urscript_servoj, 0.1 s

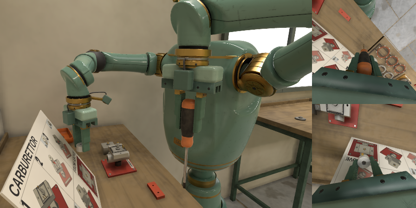R joints 99 16 -98 83 126 -101 85, 501 -49 166, -1 0 -100, -23 97 0, 34. L joints 144 58 -123 123 148 -104 110, 369 264 302, 0 0 -100, -34 94 0, 29. Torso joints 370. Base. Camera 671 565 444, -57 -79 -23, -81 58 3
servoj([1.7276, 0.2817, -1.7072, 1.4553, 2.1911, -1.7594, 1.4812]) # right
rq_move(175) # right
servoj([2.5096, 1.0058, -2.1386, 2.1537, 2.5779, -1.8102, 1.9244]) # left
rq_move(188) # left
set_torso([0.370])
set_base([0.000, 0.000, 0.0000])

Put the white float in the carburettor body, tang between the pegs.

servoj([1.7322, 0.2909, -1.7078, 1.4761, 2.1892, -1.7567, 1.4912]) # right
rq_move(182) # right
servoj([2.5193, 1.0075, -2.1379, 2.1661, 2.5823, -1.8114, 1.9347]) # left
rq_move(255) # left
set_base([-0.012, 0.000, -0.0341])
